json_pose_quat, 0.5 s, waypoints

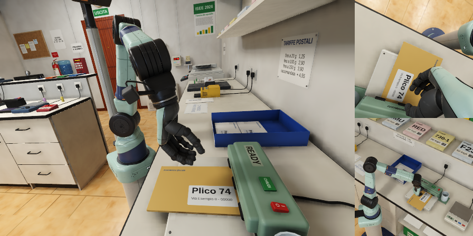R 502 -2 145, 66 40 -64, -57 -29 -77, 27, tips 15 26 124, 21 68 125, 4 68 125, -13 68 121, -28 70 109. Camera 758 -218 372, -76 53 -36, 60 79 -10
{"arm": {"position": [0.502, -0.002, 0.145], "rotation": [0.376, -0.778, 0.462, -0.200], "gripper": 0.027, "thumb": [0.015, 0.026, 0.124], "index": [0.021, 0.068, 0.125], "middle": [0.004, 0.068, 0.125], "ring": [-0.013, 0.068, 0.121], "little": [-0.028, 0.070, 0.109]}}

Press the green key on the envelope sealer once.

{"arm": {"position": [0.596, 0.046, 0.152], "rotation": [0.376, -0.808, 0.440, -0.112], "ring": [-0.013, 0.069, 0.121], "little": [-0.028, 0.071, 0.109]}}
